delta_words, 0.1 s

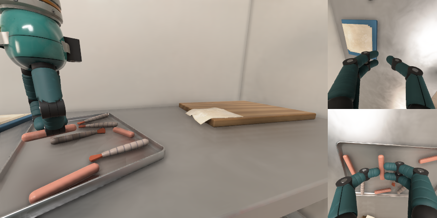R -161 72 178, -1 100 0, -71 -1 71, 7, tips 0 -13 130, 12 11 131, -12 11 130. L -425 -1 168, -9 95 30, 28 31 -91, 17, tips 0 18 145, 12 -17 147, -12 -17 146. Base. Head -18 12. Camera 961, 0 21 98, 100 0 0

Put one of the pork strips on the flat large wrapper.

R right 3 up 2 away 2 ccw 1 close 7t500503499i500498499m500498499 L right 0 open 1t500500500i500499500m500500500 B500500500
